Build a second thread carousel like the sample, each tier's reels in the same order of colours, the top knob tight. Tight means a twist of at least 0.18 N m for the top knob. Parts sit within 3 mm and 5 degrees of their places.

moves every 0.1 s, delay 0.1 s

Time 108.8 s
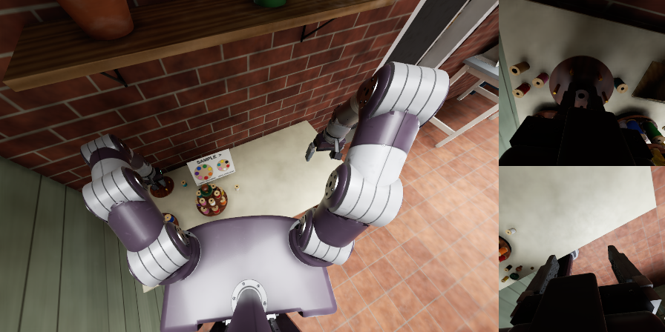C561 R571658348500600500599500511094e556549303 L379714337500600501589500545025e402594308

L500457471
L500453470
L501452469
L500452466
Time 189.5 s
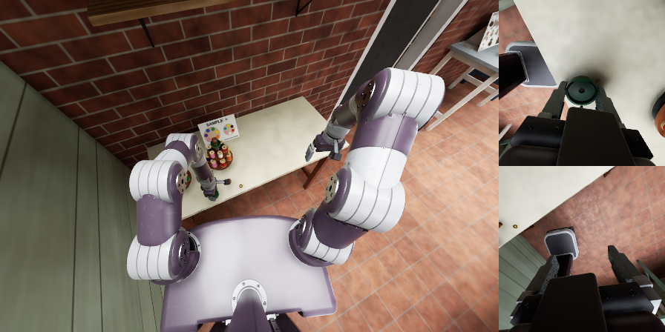C561 R570659348500600500599500511094e555550303 L447733335500600501504499600055e447607322

L501473498500500500500
L500482498
L499491499
hold
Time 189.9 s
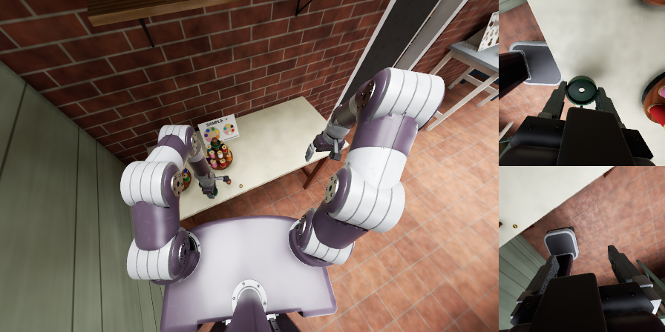C561 R570659348500600500599500511094e555550303 L447725335499600501504499600055e447599321

hold
hold
Re500501501 L500494499e500495503
L499488499e500489502
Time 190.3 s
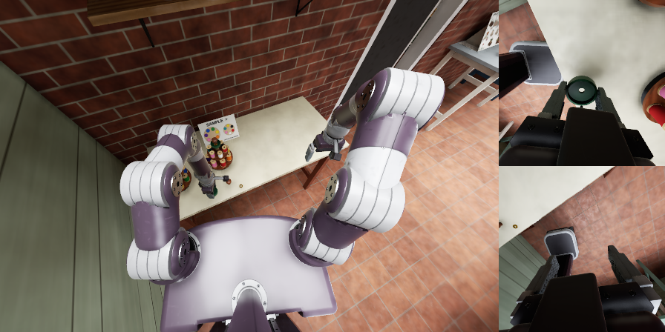C561 R570659348500600500599500511094e555551303 L447723335500600501504499600055e447598321

Re501500502 L497479500e498480499
L493470502
L484463506
L475461509
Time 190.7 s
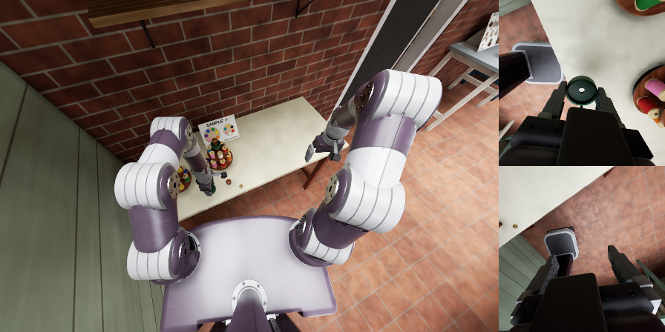C561 R570660348500600500599500511094e555551303 L444713336500600501504499600055e444587319

L465465514
L458470517499499500500
L455474518
L454476518
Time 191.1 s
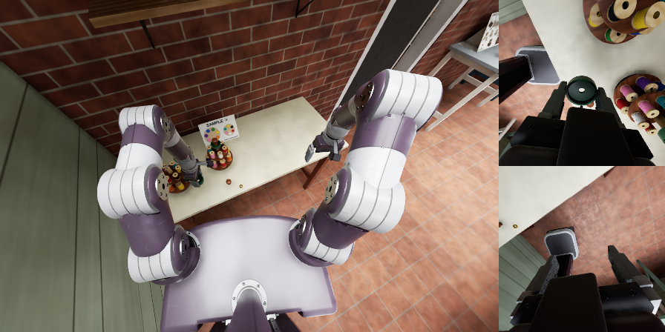C561 R570660348500600500599500511094e555551303 L427700343500600500503500600055e433578316

L454476516
L455476514500499501500
L455476515
L456477515
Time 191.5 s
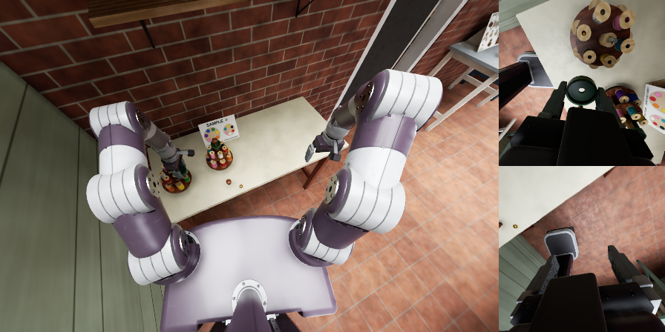C561 R571660348500600500599500511094e555551303 L406688351500600501502499600055e423575313

L461480514
L467484512
L475492509
L482500507
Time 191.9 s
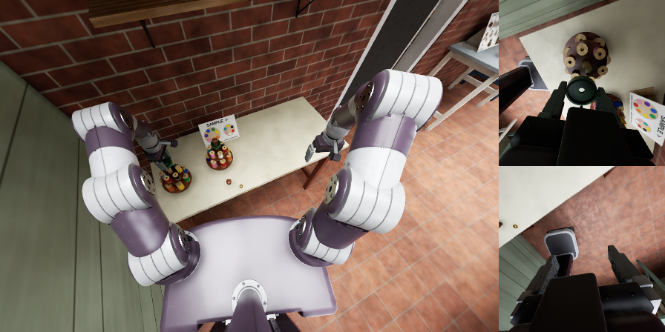C561 R571660348500600500599500511094e556551303 L393684355500600500502500600055e417576312

L490506504
L497508501
L500505499
hold
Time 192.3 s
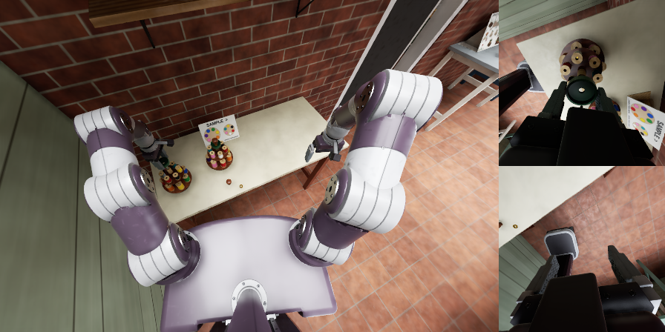C561 R571660348500600500599500511094e556551303 L391686356500600500502500600055e415579313

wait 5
L501499499
hold
hold
hold
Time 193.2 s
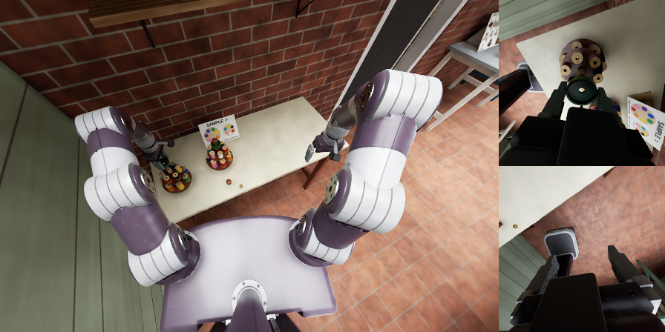C561 R571660348500600500599500511094e556551303 L391686356500600500502500600055e415579313

Re499505497 L500507499
L500514499
L500512499
L499505500
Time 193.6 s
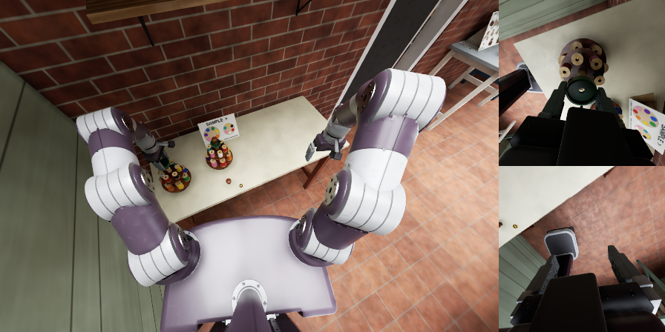C561 R571658348500600500599500511094e555550302 L391689356500600500502500600055e415581314

L500504499
L500504499
hold
hold
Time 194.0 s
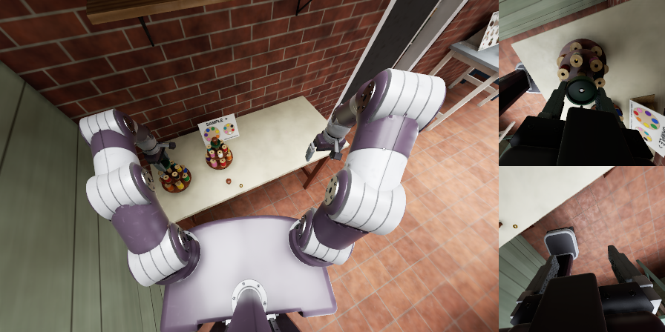C561 R571658348500600500599500511094e555550302 L391691356500600500502500600055e414582314

hold
L501505499
L501511498
L500511499
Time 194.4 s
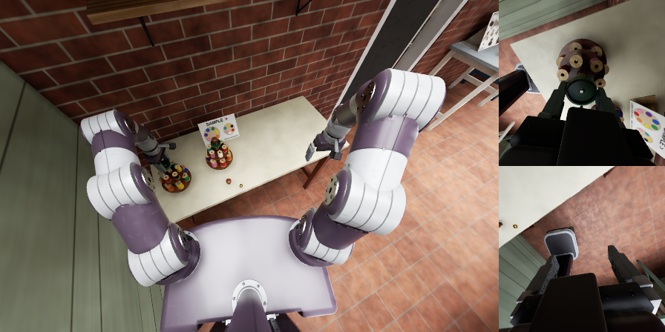C561 R571658348500600500599500511094e555550302 L391694356500600500502500600055e414584315

L500507499500500500514
L500503500501500500511
hold
hold
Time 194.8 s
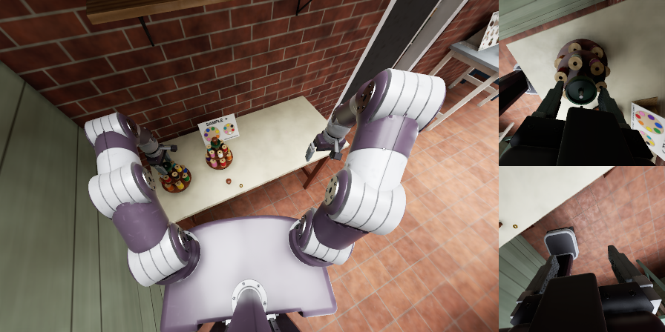C561 R571658348500600500599500511094e555550302 L391696356500600501502499600066e413586315

hold
hold
L500494499
L501488499
L504484499
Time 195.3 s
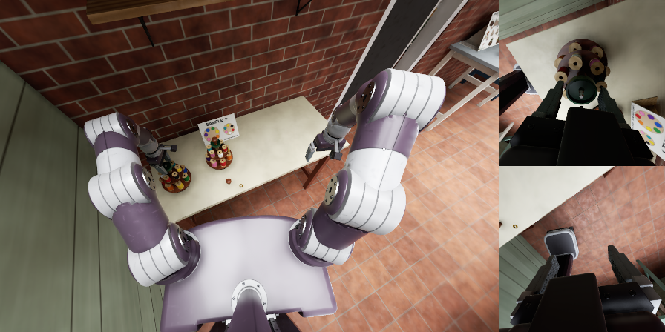C561 R571658348500600500599500511094e555550302 L391693356500600501502499600066e414584315

L510484498
L520492496
L530502495499500500503
L541510496
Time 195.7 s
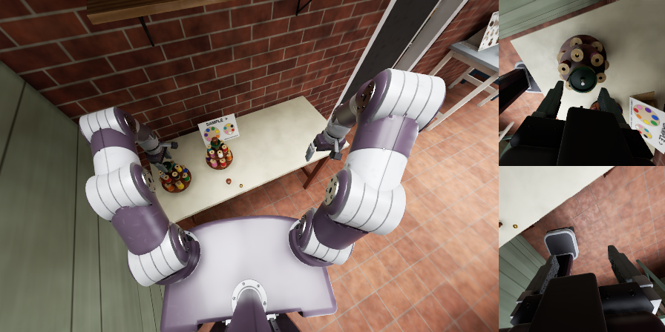C561 R571658348500600500599500511094e555550302 L399690356499600501502499600070e419579315

L549514497500500500490
L552515496
L553513496500500499495
L554513495
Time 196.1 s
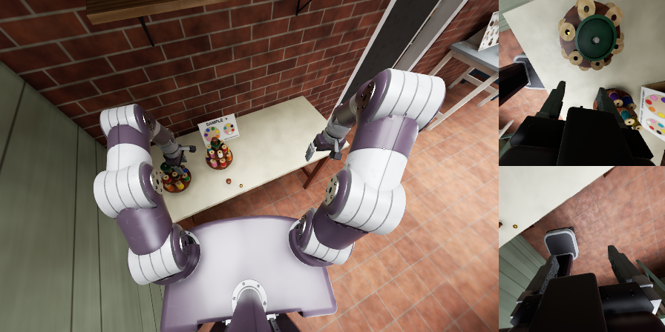C561 R570658348500600500599500511094e555550302 L421697355499600500502500600054e431580318

L554515494501501500494
L553516494
L554516493500500499494
L554515494
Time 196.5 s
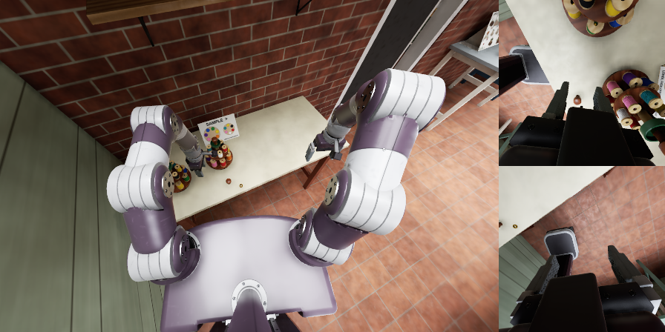C561 R570658348500600500599500511094e555550302 L441703353498600501503499600042e446584321

L554515496500500499496
L553515495
L553514495
L552513495
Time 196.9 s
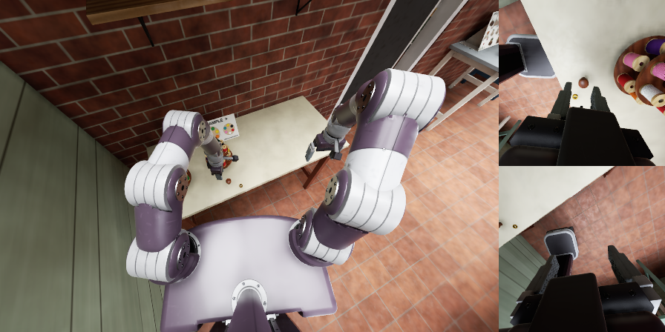C561 R570658348500600500599500511094e555550302 L467710351498600500502500600038e461590321

L550515495
L538520496501501499500
L524524497
L510521498
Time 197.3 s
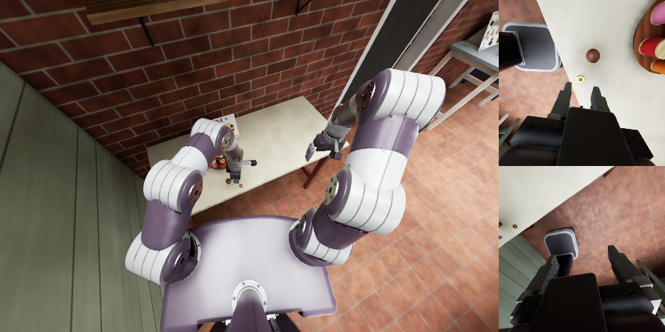C561 R570658348500600500599500511094e554550302 L482717350498600500503500600038e473598321

L502514499
L499506500
hold
hold
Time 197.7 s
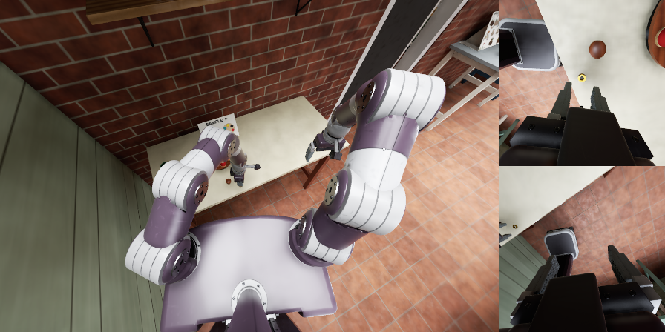C561 R570658348500600500599500511094e555550302 L484722350499600501503499600038e474602321

hold
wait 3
L498499499
hold
hold
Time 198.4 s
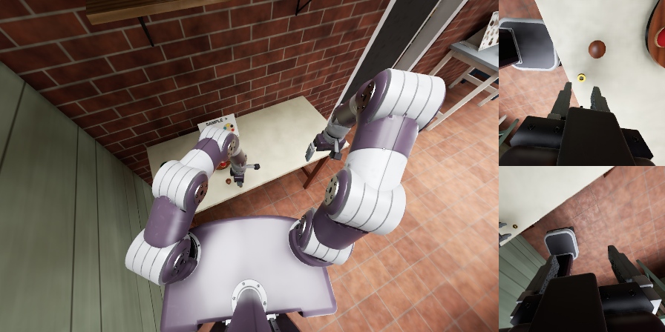C561 R570658348500600500599500511094e555550302 L484722350499600501503499600038e473602321

hold
L499503499
L499508499
L499516499
L500521499
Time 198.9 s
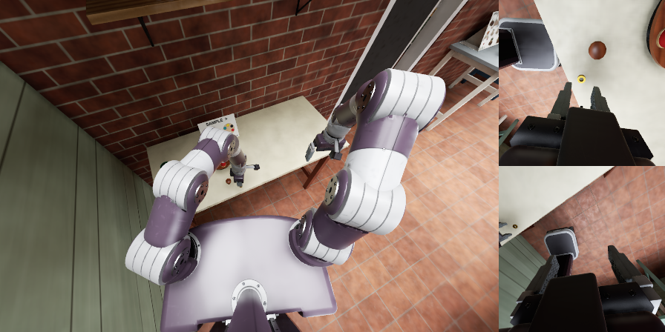C561 R570658348500600500599500511094e555550302 L483725350499600501503499600038e473606322

L500524499
L501523499
L500518499
L499511499
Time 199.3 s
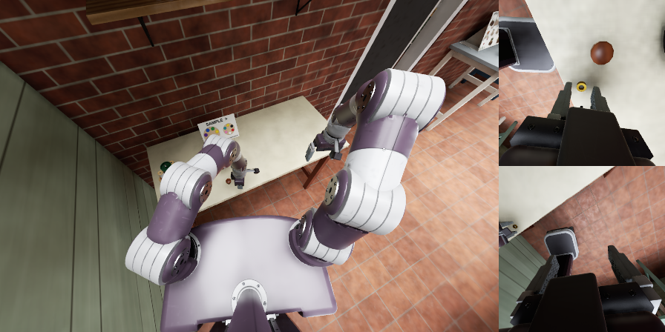C561 R570658348500600500599500511094e555550302 L484736350499600500503500600038e474615322

hold
hold
hold
L500499499500500500471
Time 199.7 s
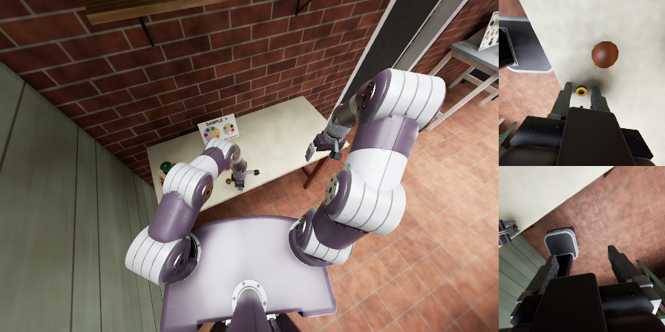C561 R570658348500600500599500511094e555550302 L484737350499600501503499600038e474616322

hold
hold
hold
hold
L499493499
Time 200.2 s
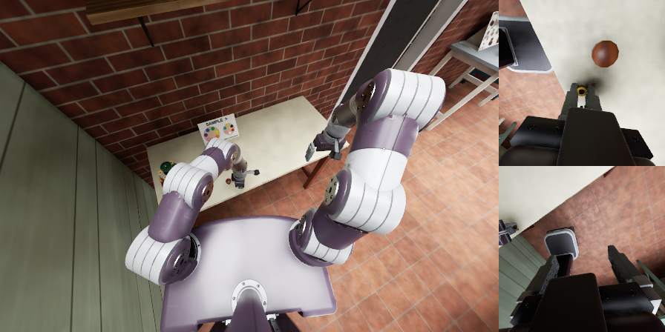C561 R570658348500600500599500511094e555550302 L484737350499600501503499600018e474616322

L499486499
L499476499
L499470498
L500473499
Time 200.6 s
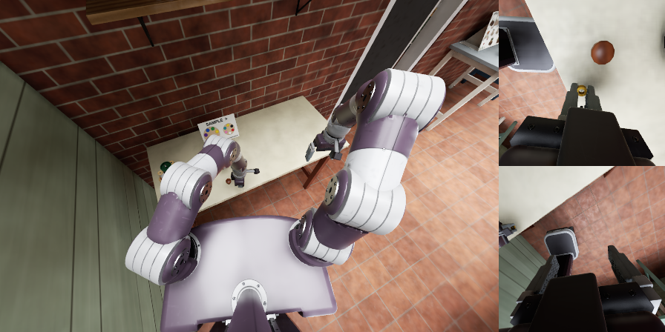C561 R570658348500600500599500511094e555550302 L484728350499600501503499600018e474607322

L500482499
L499491499
hold
hold
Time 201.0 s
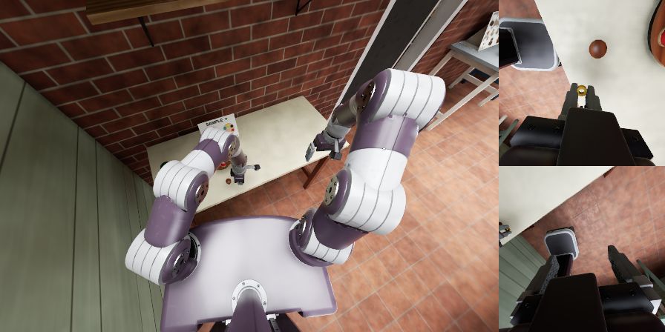C561 R570658348500600500599500511094e555550302 L484724350499600501503499600018e474603321

hold
L495497499
L488494499
L478490501
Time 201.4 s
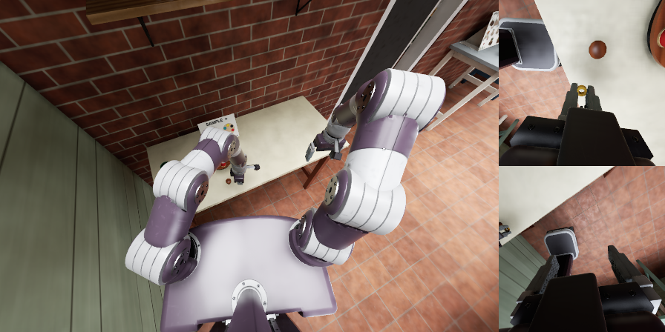C561 R570658348500600500599500511094e555550302 L483723350499600501503499600018e472602322

L468486502
L458482503
L451479504500499500500
L448477504
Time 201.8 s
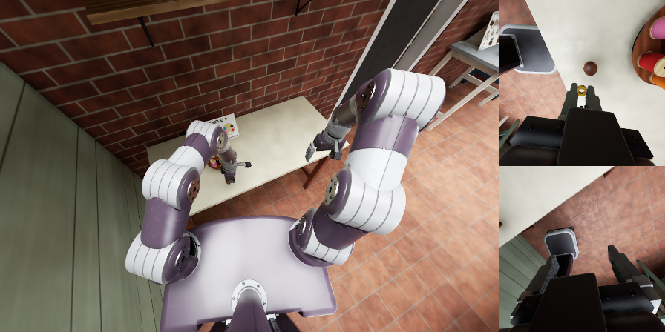C561 R570658348500600500599500511094e555550302 L468717351500600501503499600018e460594323

L447476503
L447476502
L447476502
L447475503
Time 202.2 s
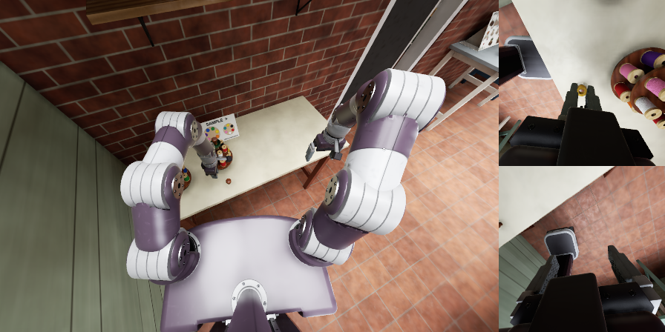C561 R570658348500600500599500511094e555550302 L443706353500600501503499600018e444585321

L447475504
L447477504
L446477505
L446476505
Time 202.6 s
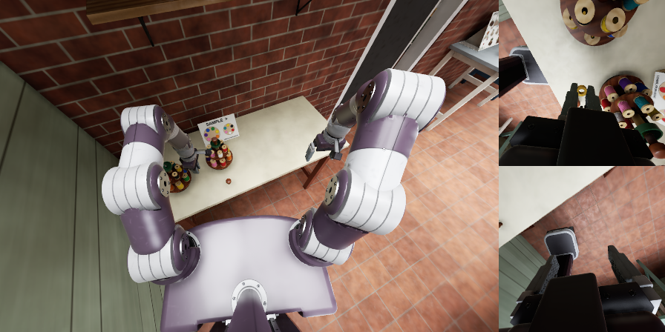C561 R570658348500600500599500511094e555550302 L424697354500600501502499600018e430580317

L446475506
L448476505
L452478505500499501500
L461482503
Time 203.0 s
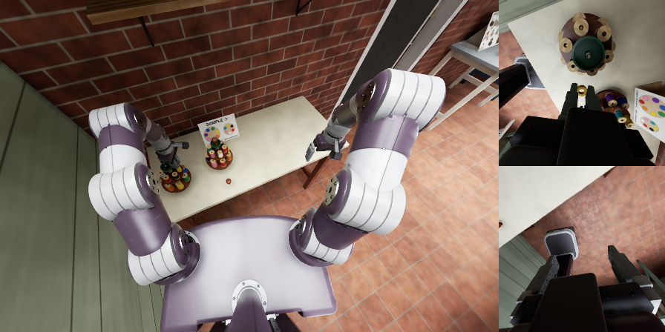C561 R571658348500600500599500511094e555550302 L399686357500600501502499600018e419577313

L472487501
L484496500
L493502499
L498503499
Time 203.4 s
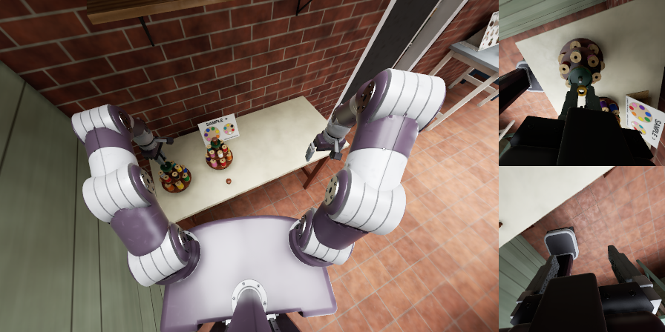C561 R571658348500600500599500511094e555550302 L391684357500600501502499600018e415578313

hold
hold
L500499499
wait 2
L501499499
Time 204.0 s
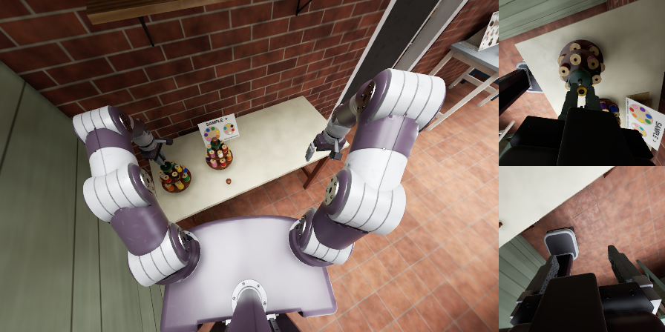C561 R571658348500600500599500511094e555550302 L391684357499600501502499600018e415578313

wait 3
L501507497
L502514496
L502512496
L501506498
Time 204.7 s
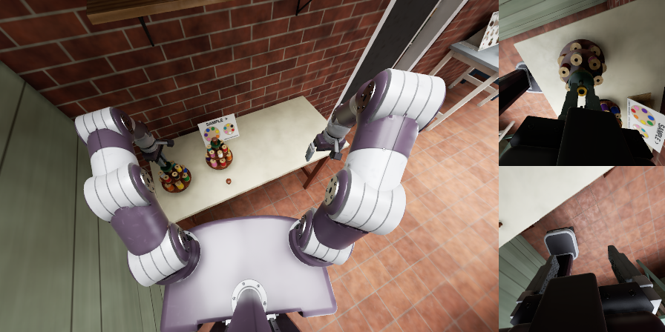C561 R571658348500600500599500511094e555550302 L391688356500600501502499600018e414581313

L501504498
L501504498
hold
hold
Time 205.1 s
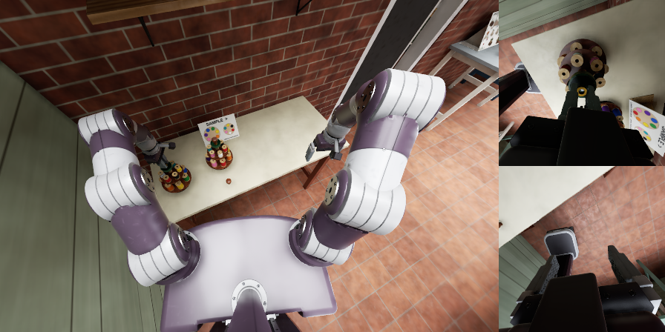C561 R571658348500600500599500511094e555550302 L391690356499600501502499600018e414582314

hold
L500503499
L500506499500500500514
L500504500500500500512
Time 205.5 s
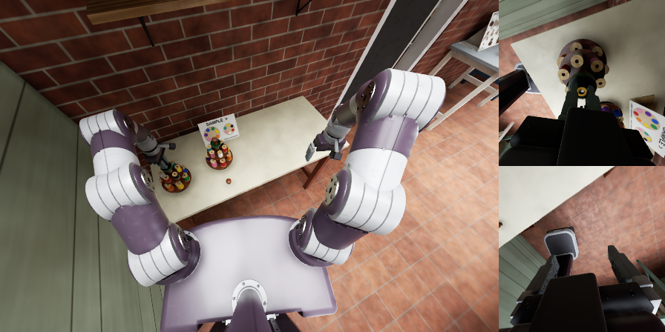C561 R571658348500600500599500511094e555550302 L391692356499600501502499600018e414583314

hold
hold
hold
hold
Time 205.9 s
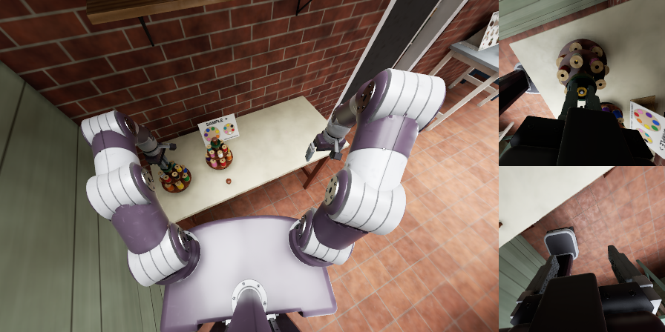C561 R571658348500600500599500511094e555550302 L391692356499600501502499600030e414583314

hold
hold
L500495499
L501490499
L505483498500499500500
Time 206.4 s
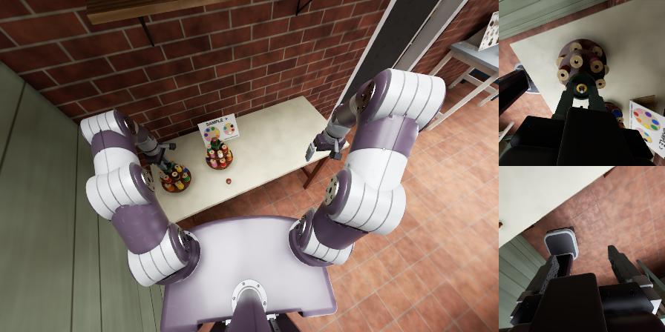C561 R571658348500600500599500511094e555550302 L392690356499600501501499600030e414582314

L510481497500498500500
L519489498500496500500
L529502498500493500505
L538513498500491500500
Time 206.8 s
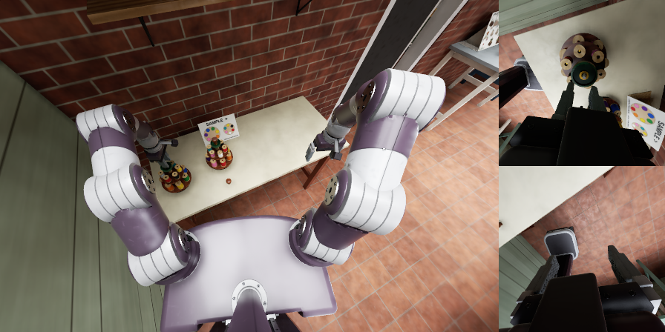C561 R571658348500600500599500511094e555550302 L401687356499600501493499600035e419577313

L544519498500489499500
L548522497500488499500
L550522498500489500506
L550523498500489500500
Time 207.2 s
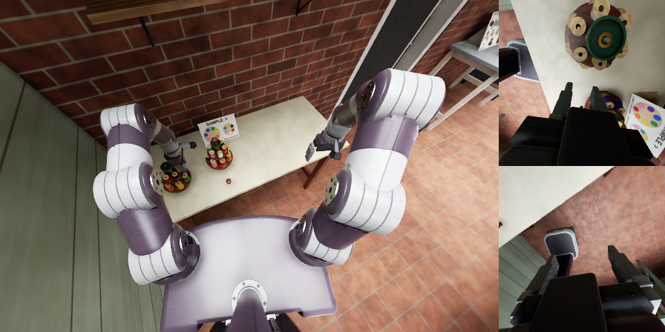C561 R571658348500600500599500511094e555550302 L422697356499600500477499597041e430580318

L549524498500488499505
L549523498501488499500
L549522497501488499504
L549523497501488499500
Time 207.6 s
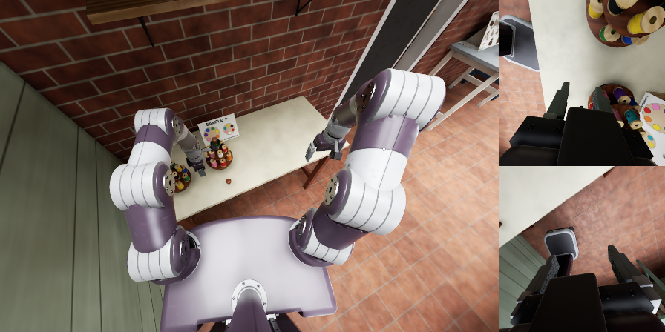C561 R570658348500600500599500511094e555550302 L442707355499600500460499591050e443587322

L548524498501488499500
L545523499501489499500
L541520499500490499500
L533517499500492499500
